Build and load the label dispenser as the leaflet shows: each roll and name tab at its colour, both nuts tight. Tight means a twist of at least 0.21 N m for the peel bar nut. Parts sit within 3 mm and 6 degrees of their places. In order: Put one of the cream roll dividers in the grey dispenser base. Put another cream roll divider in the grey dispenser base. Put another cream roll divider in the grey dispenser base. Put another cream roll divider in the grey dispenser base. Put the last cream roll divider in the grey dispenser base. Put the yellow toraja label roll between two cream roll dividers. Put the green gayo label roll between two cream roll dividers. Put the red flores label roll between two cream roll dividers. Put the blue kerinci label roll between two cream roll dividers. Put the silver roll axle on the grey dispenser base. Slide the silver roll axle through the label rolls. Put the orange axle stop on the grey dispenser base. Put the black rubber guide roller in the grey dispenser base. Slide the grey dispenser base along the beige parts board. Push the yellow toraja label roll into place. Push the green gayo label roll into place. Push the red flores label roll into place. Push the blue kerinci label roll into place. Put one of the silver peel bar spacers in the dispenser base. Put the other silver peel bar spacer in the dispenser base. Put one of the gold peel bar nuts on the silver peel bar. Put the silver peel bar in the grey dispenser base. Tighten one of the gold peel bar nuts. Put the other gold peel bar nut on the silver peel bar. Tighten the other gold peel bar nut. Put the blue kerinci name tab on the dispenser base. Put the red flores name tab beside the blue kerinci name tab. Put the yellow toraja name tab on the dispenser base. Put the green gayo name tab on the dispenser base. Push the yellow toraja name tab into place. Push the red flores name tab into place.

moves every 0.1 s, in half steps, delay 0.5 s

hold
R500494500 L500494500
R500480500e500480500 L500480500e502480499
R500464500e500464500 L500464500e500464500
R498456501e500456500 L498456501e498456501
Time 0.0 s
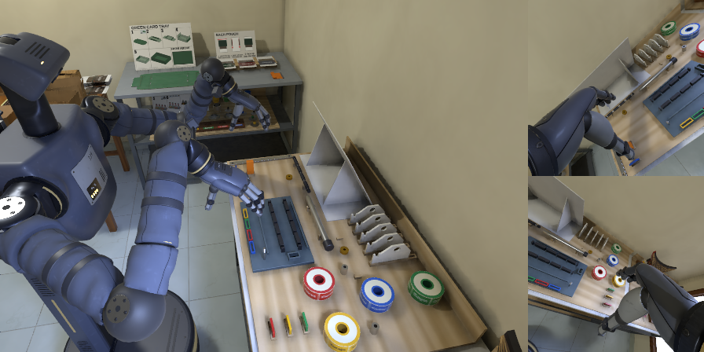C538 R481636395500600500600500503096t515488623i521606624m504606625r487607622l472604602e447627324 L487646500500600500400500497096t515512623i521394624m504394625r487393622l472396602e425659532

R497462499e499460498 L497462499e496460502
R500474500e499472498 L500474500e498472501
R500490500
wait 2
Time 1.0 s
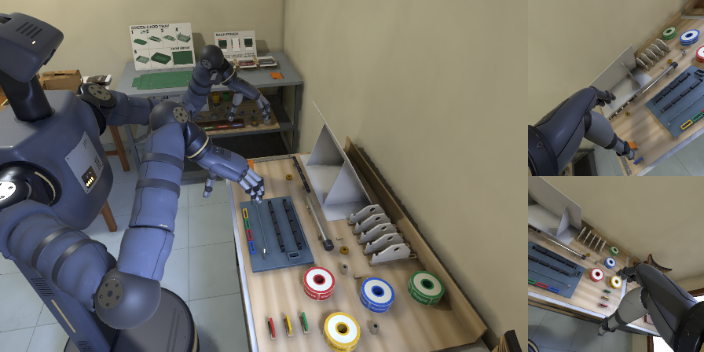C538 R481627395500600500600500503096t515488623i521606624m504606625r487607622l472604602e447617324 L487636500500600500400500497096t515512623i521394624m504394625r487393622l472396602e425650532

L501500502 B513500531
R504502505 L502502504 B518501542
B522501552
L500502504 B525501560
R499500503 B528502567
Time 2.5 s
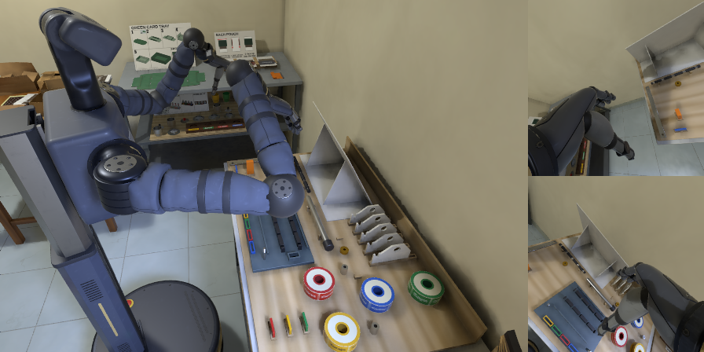C538 R508626465500600500587500550096t515488623i521606624m504606625r487607622l472604602e508617382 L463636560500600500413500450096t515512623i521394624m504394625r487393622l472396602e396650558

L499498498 B517501538
R500500496 B512501528
L503498497 B507501517
R501498493 L502498495
hold
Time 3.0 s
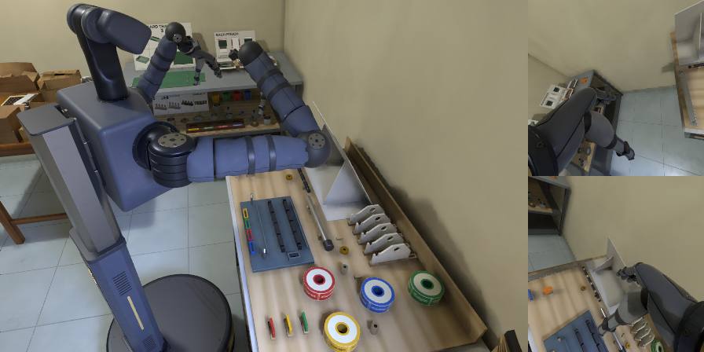C538 R508626503500600500572500569096t515488623i521606624m504606625r487607622l472604602e529617424 L441636584500600500428500431096t515512623i521394624m504394625r487393622l472396602e375650566

hold
hold
hold
hold
hold
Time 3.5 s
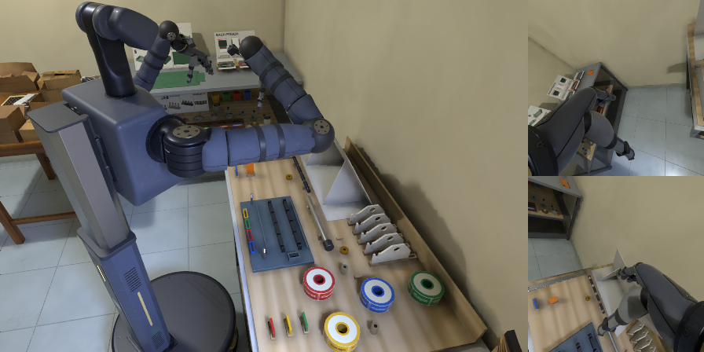C538 R506626514500600500567500574096t515488623i521606624m504606625r487607622l472604602e534617439 L434636590500600500433500426096t515512623i521394624m504394625r487393622l472396602e368649568

R499500498
hold
hold
R511502500499506503500t500505501i500495501m500494500r500494500l500496502
R523504499498512505500t500511501i500488501m500488500r500488500l500491505e505488485
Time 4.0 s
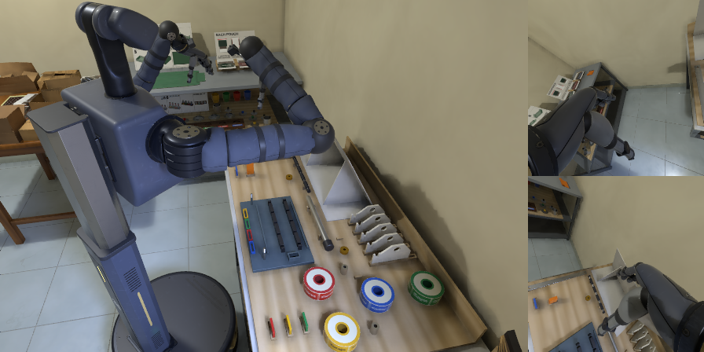C538 R506626513500600500567500574096t515488623i521606624m504606625r487607622l472604602e534617439 L434636590500600500433500426096t515512623i521394624m504394625r487393622l472396602e368649568

R543506500497518508500t500512501i500487501m500488500r500488500e507474475
R557506503496524510500t500513500i500489500m500488500r500488500l501494503e507466469 Le502498499
R563508500495528513500t500512500i500489500m500488500r500488500l501492503e506462467
R564510498495530513500t500512500i500489500m500488500r500488500l501490502e504464468
R565508499496530512500t500513500i500489500m500488500r500488500l500489502e502472478
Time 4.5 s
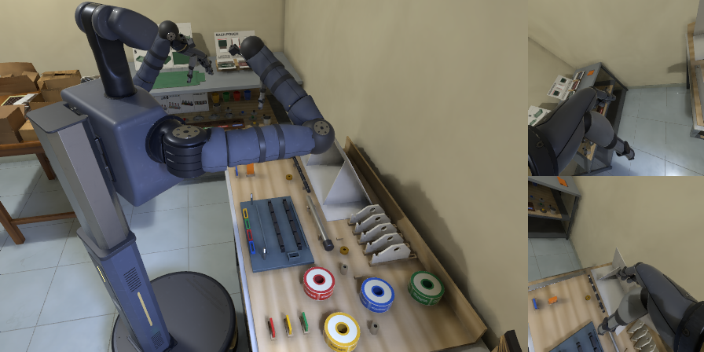C538 R508627513498600500569501572096t515491624i521602625m504603625r488603622l472602604e534617439 L434636590500600500433500426096t515512623i521394624m504394625r487393622l472396602e368649568

R565508501496530512500t500511500i500489500m500488500r500488500l500488500
R564508502496528512500t500510500i500488500m500488500r500488500l500489500
R562512505495528513500t500509500i500488500m500489500r500489500l500489500
R564510502495530513500t500509500i500494500m500495500r500495500l500494500
R565508499495530513500t500503500i500496500m500496500r500497500l500496500
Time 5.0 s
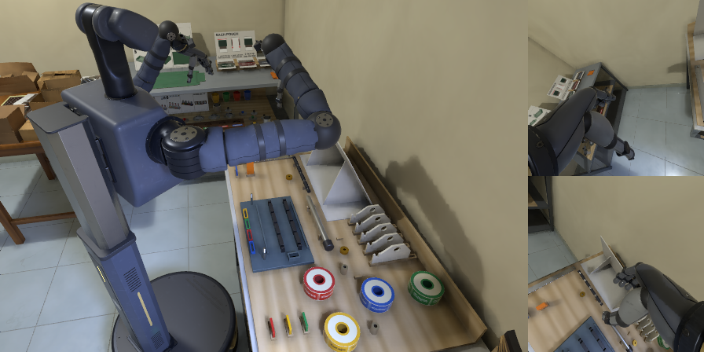C538 R523629513487599497584513553057t515511624i521582626m504583625r488583622l473587609e535608432 L434636590500600500433500426096t515512623i521394624m504394625r487393622l472396602e369650568

R563508500496528512500t500503500l500496500
R561508501496528512500t500504499i500496499m500497499l500497500
R563510500496530510500t500502500i500500499m500499500r500499500e496490521
R565508499494530511500i500501500
R565508499495528513500m500501500
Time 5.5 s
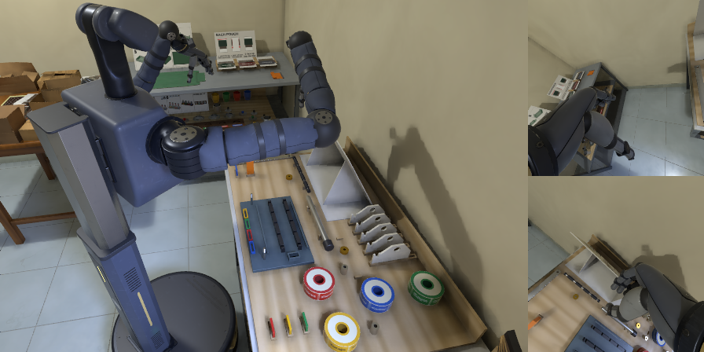C538 R539631514474596497592526528026t515526625i521567626m504568625r488568622l473572609e535607432 L434636590500600500433500426096t515512623i521394624m504394625r487393622l472396602e369650568

R562510498496528512500
R562512498496528510500
R558518500496528510500
R546536503498524512500
R534556503500520511500
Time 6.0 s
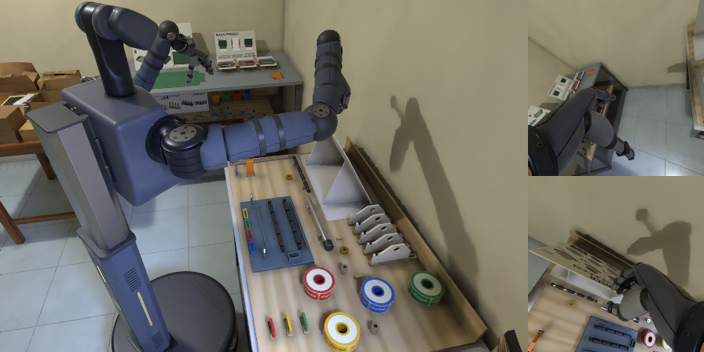C538 R556634514462592502592538501022t515528624i521566625m504565625r488566622l473569609e534606438 L434636590500600500433500426096t515512623i521394624m504394625r487393622l472396602e368650568

R525576503502518510500
R520584501503516507500
R514570498502512506500
R510548498502508504500
R504524500501504502500
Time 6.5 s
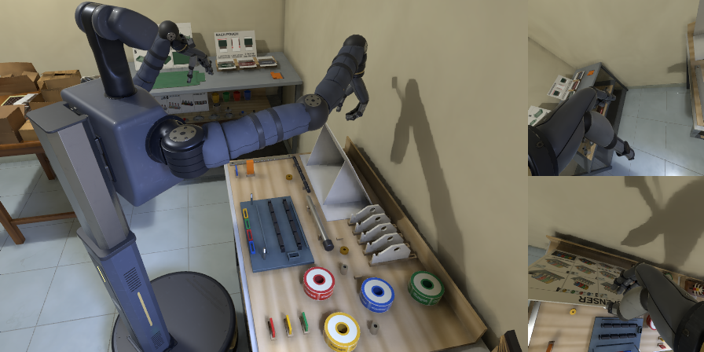C538 R570640515452587509585549479023t515528625i521566626m504566625r488566622l473569609e530605449 L434636590500600500433500426096t515512623i521394624m504394625r487393622l472396602e368650568

hold
hold
R499498498
hold
hold
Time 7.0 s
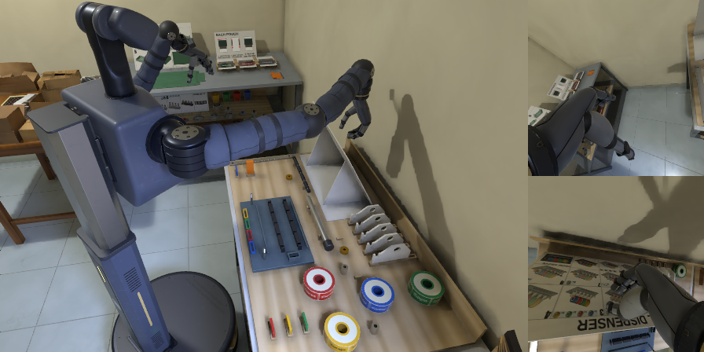C538 R575657515448584516578555470023t515528625i521566626m504566625r488566622l473569609e529613452 L434636590500600500433500426096t515512623i521394624m504394625r487393622l472396602e368650568

R502500488
R502502473
R506502450498498501500
R511502431498496501500e525504429
R513500421
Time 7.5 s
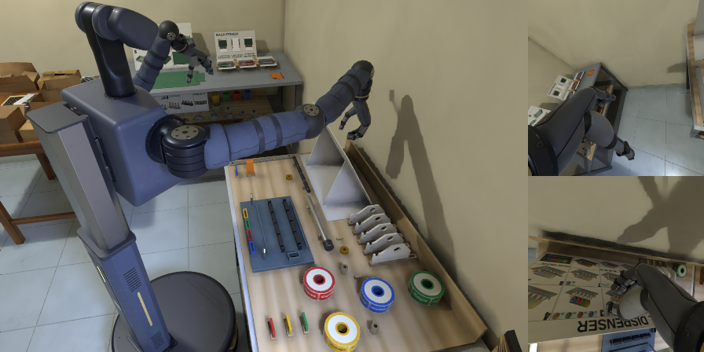C538 R574657515448584516578554470023t515528625i521566626m504566625r488566622l473569609e529613452 L434636590500600500433500426096t515512623i521394624m504394625r487393622l472396602e369650568

R512500419499496503500
R510502420
R511502422498496501500
R513502421498496501500
R515502420496498502500
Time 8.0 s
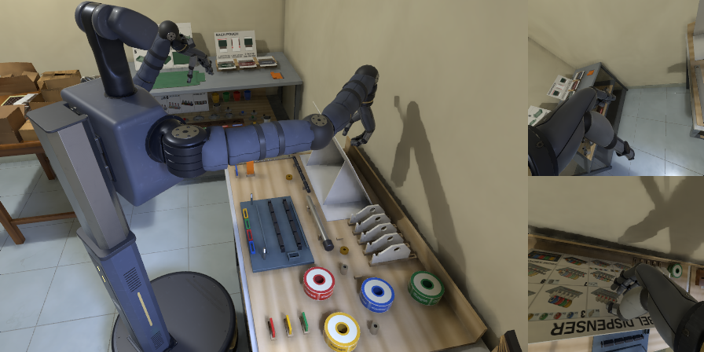C538 R576658503448584515579554471023t515528625i521566626m504566625r488566622l473569609e533615441 L434636590500600500433500426096t515512623i521394624m504394625r487393622l472396602e368649568

R515502420496498502500
R512500424498496501500
R510500440
R507502458
R502502480
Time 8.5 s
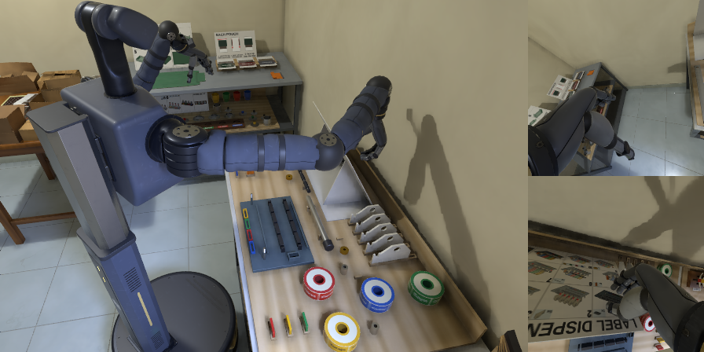C538 R579658482447584512579554473023t515528625i521566626m504566625r488566622l473569609e536617421 L434636590500600500433500426096t515512623i521394624m504394625r487393622l472396602e368649567

hold
hold
hold
R502500499e501494502 L500496500
L500490500
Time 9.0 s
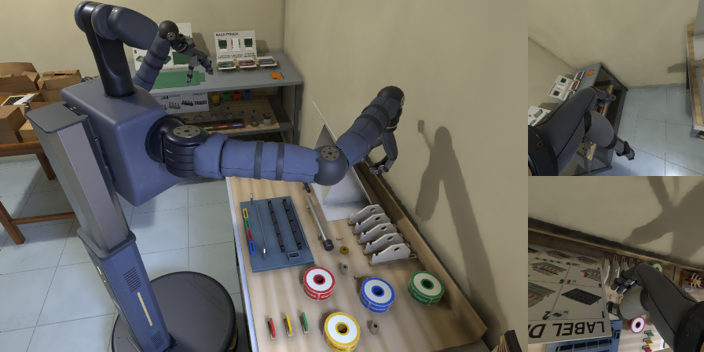C538 R582659466446584510579554473023t515528625i521566626m504566625r488566622l473569609e536618408 L434636590500600500433500426096t515512623i521394624m504394625r487393622l472396602e368649567

R500502500e502486499 L500486500
Re499484498 L499482498e501482502
Re499482498 L500474500e498474501
Re499480498 L500468500e497468499
Re499478498 L499466498e499466498
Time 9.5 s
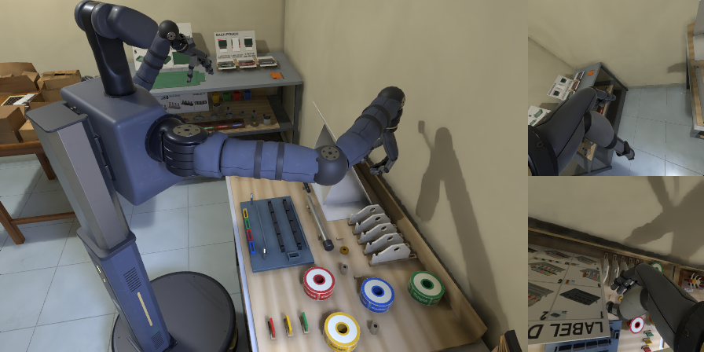C538 R583659466446584510579554473023t515528625i521566626m504566625r488566622l473569609e536617408 L434635590500600500433500426096t515512623i521394624m504394625r487393622l472396602e368649567

Re499474498 L499462498e499464498
Re499474498 L500460500e500460500
Re497472499 L500458500e500458500
Re498472501 L498458501e498458501
Re498472501 L498458501e500458500
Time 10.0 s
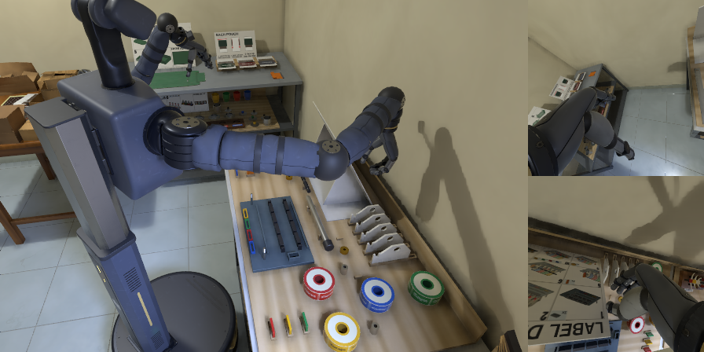C538 R582659466446584510579555473023t515528625i521566626m504566625r488566622l473569609e536613407 L434628590500600500433500426096t515512623i521394624m504394625r487393622l472396602e368643568

Re499472503 L500458500e500458500
Re499472503 L500458500e500458500
Re499476503 L500462500e500462500
Re499478503 L500466500e500466500
R500498500e499480503 L500470500e500470500
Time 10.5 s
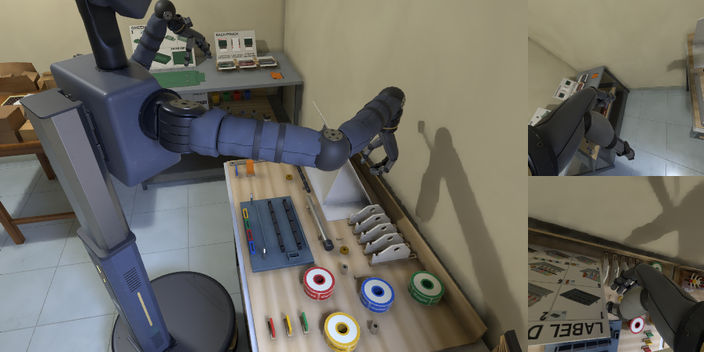C538 R582659466446583510579555473023t515528625i521566626m504566625r488566622l473569609e535606407 L434617590500600500433500426096t515512623i521394624m504394625r487393622l472396602e368632568

Re499484503 L500476500e500476500
Re499488503 L500480500e500480500
L500486500
L500492500
hold
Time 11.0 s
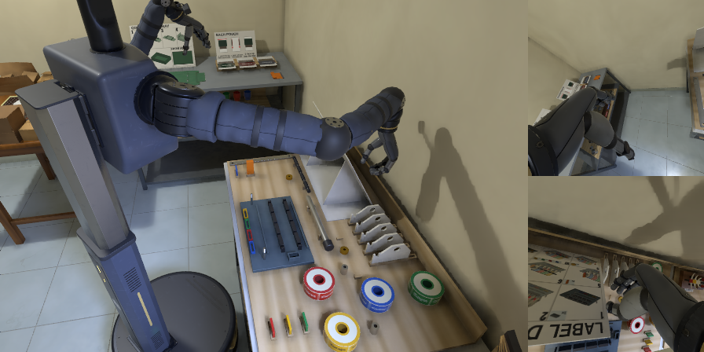C538 R582659466446584510579555473023t515528625i521566626m504566625r488566622l473569609e535599407 L434607590500600500433500426096t515512623i521394624m504394625r487393622l472396602e368622568

hold
hold
R500500489497494499500t500501500i500499500m500499500r500499500l500499500
R502506473496486495500
R505512455494478492500i500499500
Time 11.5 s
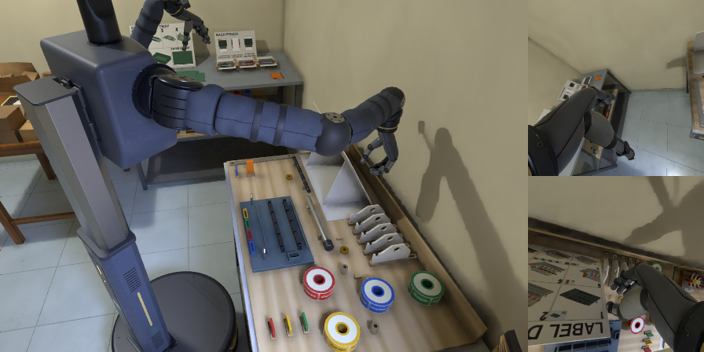C538 R582659466446584510579554473023t515528625i521566626m504566625r488566622l473569609e535596408 L434603590500600500433500426096t515512623i521394624m504394625r487393622l472396602e369617568

R507516439493470488500 L499498498
R509516433493466488500
R508514436495466487500
R506514446495468487500
R502516456494468485500
R494516474496466484500
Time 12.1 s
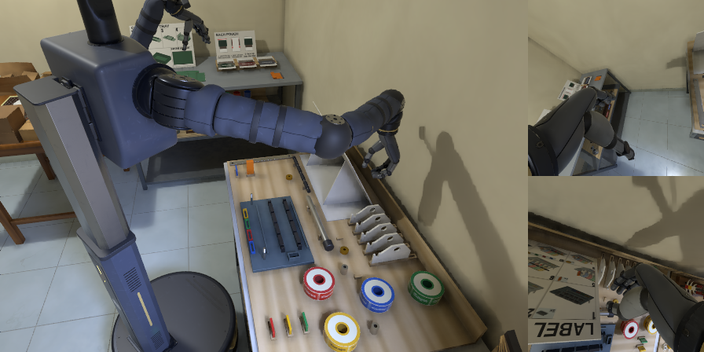C538 R583660460448586502583551479021t515529625i521565625m504565625r488565622l472568609e534596403 L434603590500600500433500426096t515512623i521394624m504394625r487393622l472396602e369617568

R487512490498466486500e489486468
R486512497500466485500
R487514499500466485500
R485518500498466486500
R485516500498468486500
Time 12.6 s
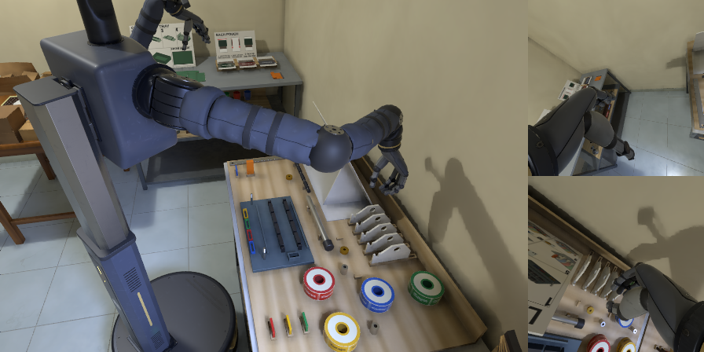C538 R586665444462591483592539504021t515529625i521565625m504565625r488565622l472568609e531595390 L434603590500600500433500426096t515512623i521394624m504394625r487393622l472396602e369617568

R487516499500468485500
R488516498500466485500
R486514497500466485500
R483516496500466485500
R483516496500466485500
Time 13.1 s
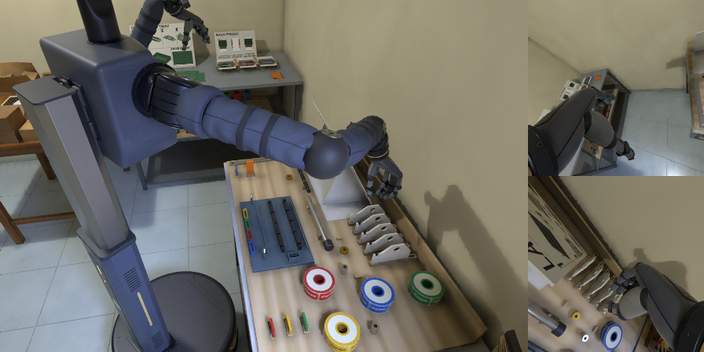C538 R583669442482595473590527533021t515529625i521565625m504565625r488565622l472568609e528592382 L434603590500600500433500426096t515512623i521394624m504394625r487393622l472396602e368617568

R486516497498466486500
R488514498498466486500
R488516496500466485500
R487516495500468485500
R485514495500468485500
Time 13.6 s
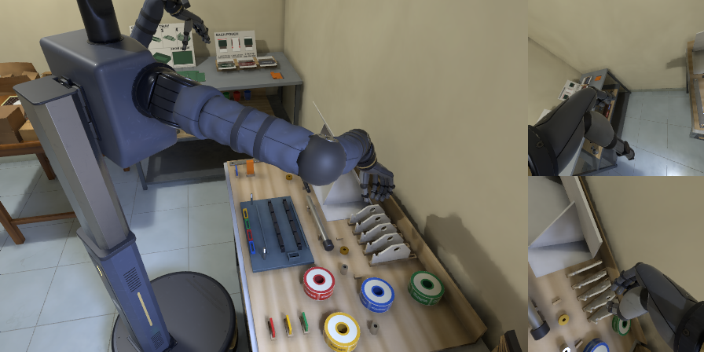C538 R580673442505595470579515560021t515529625i521565625m504565625r488565622l472568609e524591376 L434603590500600500433500426096t515512623i521394624m504394625r487393622l472396602e368617568

R486514497498466486500
R487518499498466486500
R486518497500466485500
R487518495500466485500
R488516496500466485500
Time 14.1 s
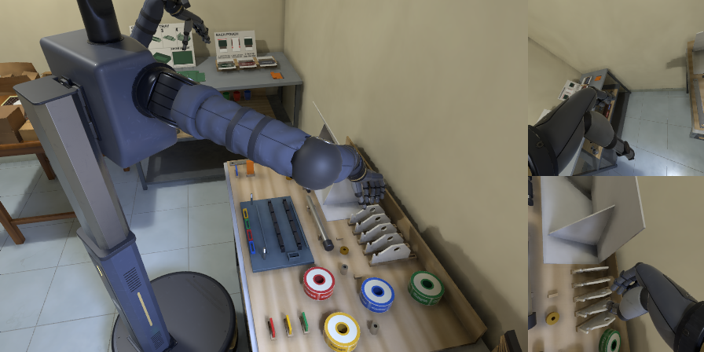C538 R577678441527593475557505582021t515529625i521565625m504565625r488565622l472568609e522589371 L434603590500600500433500426096t515512623i521394624m504394625r487393622l472396602e368617568

R488518498498466486500
R490516497498468486500
R490516496499470487500
R490514496499472487500
R490512497499474487500
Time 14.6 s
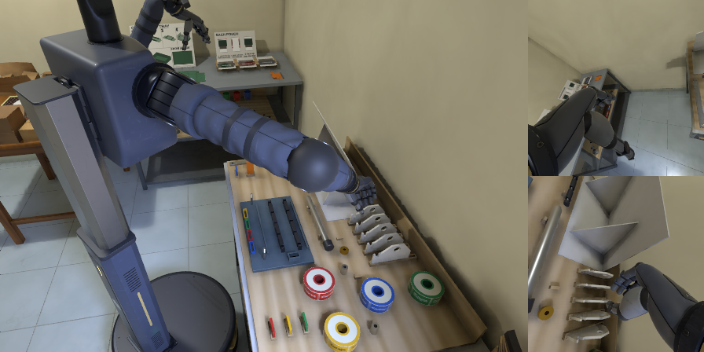C538 R574682440547587486529500596021t515529625i521565625m504565625r488565622l472568609e520588368 L434603590500600500433500426096t515512623i521394624m504394625r487393622l472396602e368617568

R491514499500476489500
R492520512501478491500
R493528531500482494500
R499532555500488496500
R503536570
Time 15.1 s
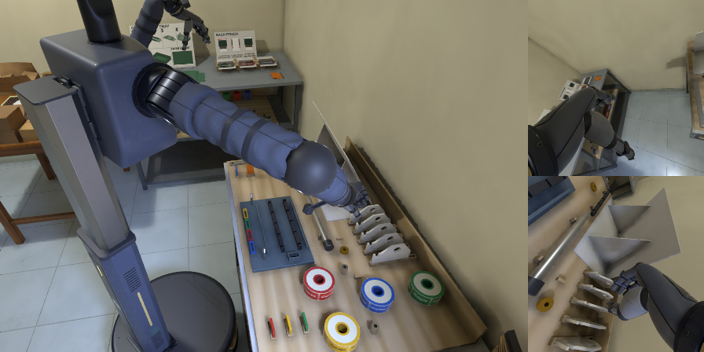C538 R572686440559580500501499600021t515529625i521565625m504565625r488565622l472568609e519589367 L434603590500600500433500426096t515512623i521394624m504394625r487393622l472396602e368617568

R504532563
R506524545499500498500
R503510523
R501502508
hold
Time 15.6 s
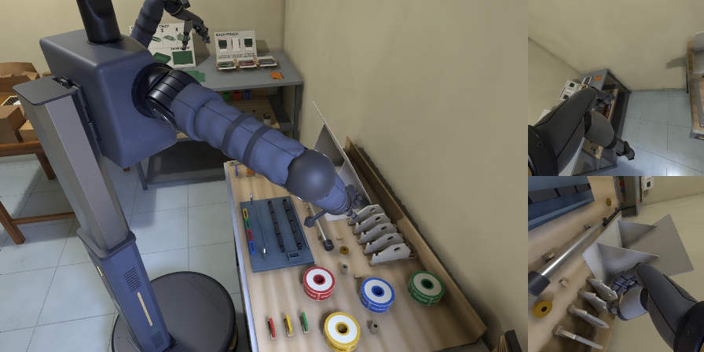C538 R571692446564576511483500599021t515529625i521565625m504565625r488565622l472568609e520596370 L434603590500600500433500426096t515512623i521394624m504394625r487393622l472396602e368617568

hold
hold
R502502499
R504506498
R506508500
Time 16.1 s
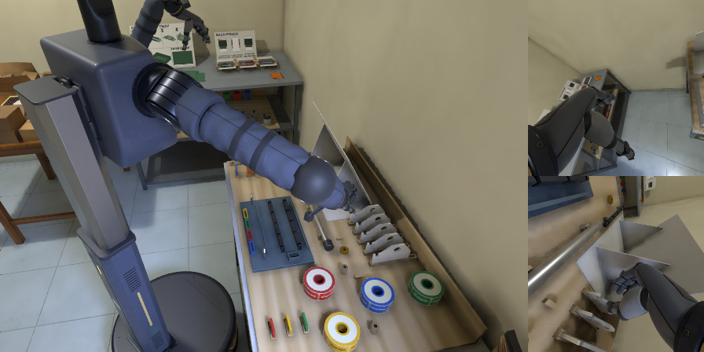C538 R572697457565575511482500598021t515529625i521565625m504565625r488565622l472568609e522603377 L434603590500600500433500426096t515512623i521394624m504394625r487393622l472396602e368617568

R506508500
R507508501
R507510501
R507508501
R505508502
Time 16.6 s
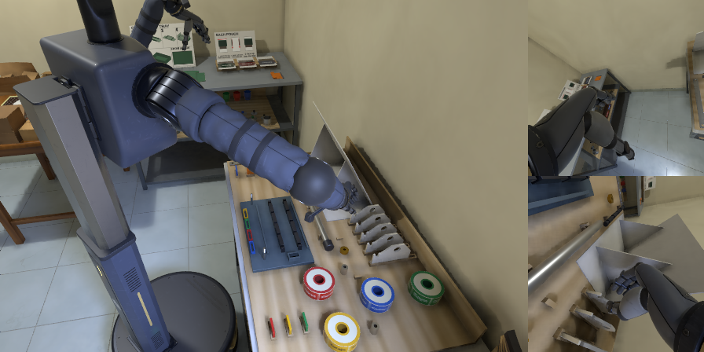C538 R572698457565575512482500598021t515529625i521565625m504565625r488565622l472568609e522604377 L434603590500600500433500426096t515512623i521394624m504394625r487393622l472396602e368617568

R505508502
R507508501
R507508501
R506508504501500502500
R505508502
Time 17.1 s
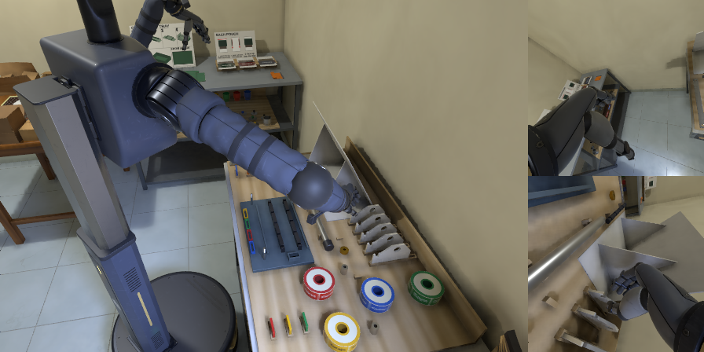C538 R574700457565575512482500598021t515529625i521565625m504565625r488565622l472568609e521607378 L434603590500600500433500426096t515512623i521394624m504394625r487393622l472396602e368617568

R506508500
R507510497500500500500
R508510499
R510510503500500500500
R510508503
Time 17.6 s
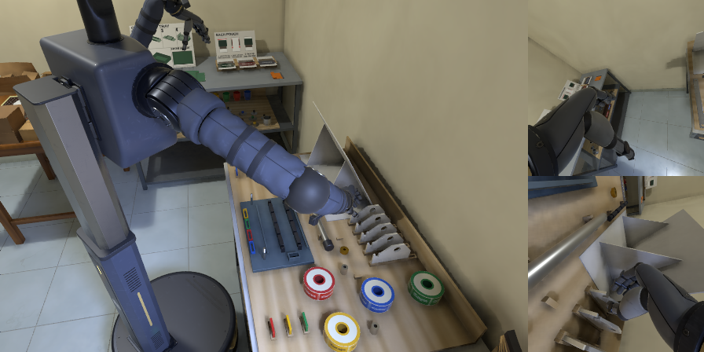C538 R576703458564576511483500598021t515529625i521565625m504565625r488565622l472568609e520611379 L434603590500600500433500426096t515512623i521394624m504394625r487393622l472396602e368617568

R510508503
R509508501
R507508501
R507508501
R505508502
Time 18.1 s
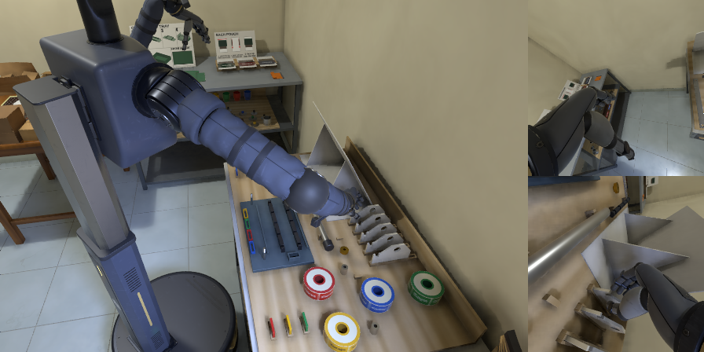C538 R578705458564576511483500599021t515529625i521565625m504565625r488565622l472568609e520613381 L434603590500600500433500426096t515512623i521394624m504394625r487393622l472396602e368617568

R505508502
R507508501
hold
hold
hold
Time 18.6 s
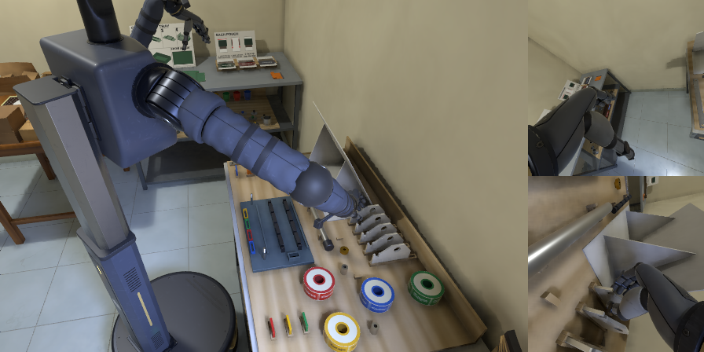C538 R580708458564576511483500599021t515529625i521565625m504565625r488565622l472568609e523612385 L434603590500600500433500426096t515512623i521394624m504394625r487393622l472396602e368617568

R500500500t500505500i500495500m500496500r500495500l500495500
hold
Rt500505500i500494500m500496500r500495500l500495500
Rt500505500i500494500m500496500r500495500l500494500
Rt500505500i500494500m500496500r500495500l500494500
Rt500505500i500494500m500496500r500494500l500494500
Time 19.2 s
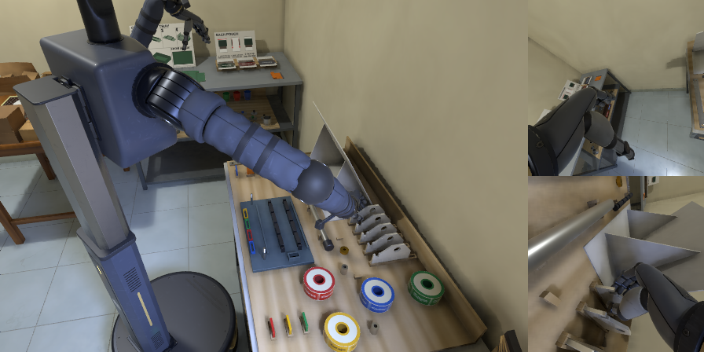C538 R581709459564576511483500599021t515529625i521565626m504565625r488565622l472567609e524613387 L434603590500600500433500426096t515512623i521394624m504394625r487393622l472396602e368617568

Rt500505500i500495500m500495500r500494500l500494500
Rt500500499i500499499m500495500
Rt500500499m500495500r500500499
Rt500508498i500495499m500500499r500498499l501496500
Rt502523492i499488496m500498498r500497499
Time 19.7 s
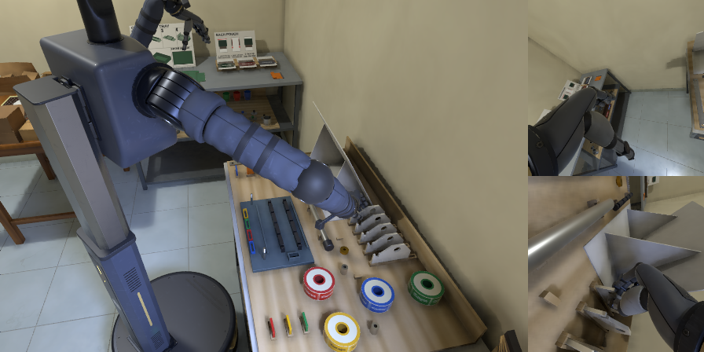C538 R581709459564576511483500599005t515537625i521556626m504558625r488556622l472558609e524613387 L434603590500600500433500426096t515512623i521394624m504394625r487393622l472396602e368617568

Rt504534485i498481492m500495496r501497499
Rt505538481i498478490m501492496r501495498l501497499
R500498500t504537481r501495498
R497492499l500498499
R498484501m500493497
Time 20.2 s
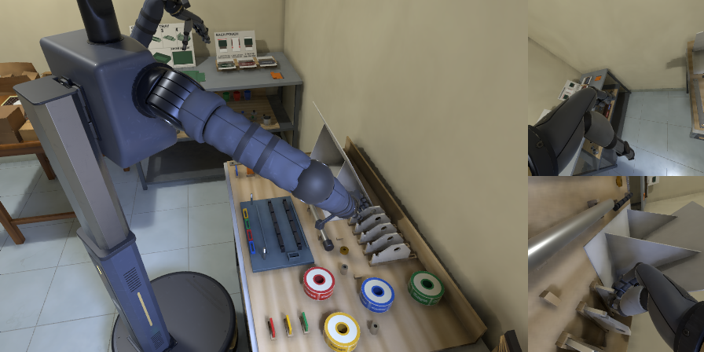C538 R581709459564576511483500599002t515537625i521554627m504554625r487553622l472551610e524613387 L434603590500600500433500426096t515512623i521394624m504394625r487393622l472396602e368617568

R496474500502502499500r501495498
R490470497
R483470496
R481472495i499476489e491486473
R480474493
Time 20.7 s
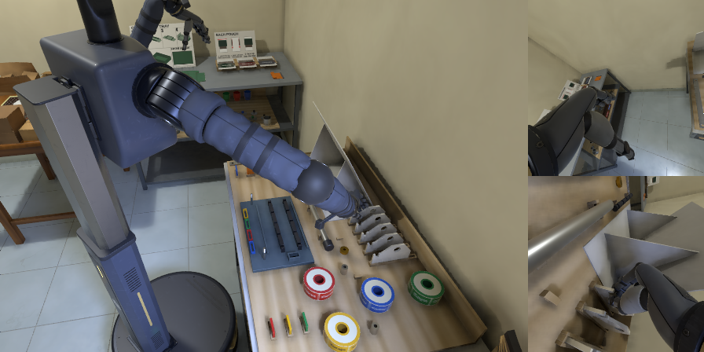C538 R581708458564576511483500599000t515538625i521553626m505553624r488552622l472549609e524612386 L434603590500600500433500426096t515512623i521394624m504394625r487393622l472396602e368617568

R476476495
R459476495
R438478497
R422486500
R413494503
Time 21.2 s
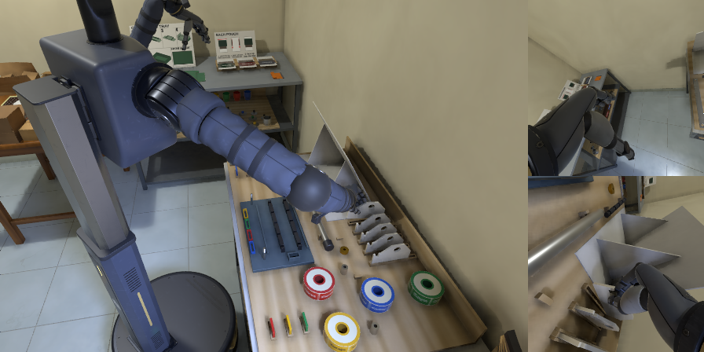C538 R577701458564576511484499599000t516539625i520555627m504553624r488550621l473549609e521610379 L434603590500600500433500426096t515512623i521394624m504394625r487393622l472396602e368617568

R408498503
R409498500
R408498503t503535482i499476488m500494497
R410498507
R410498517
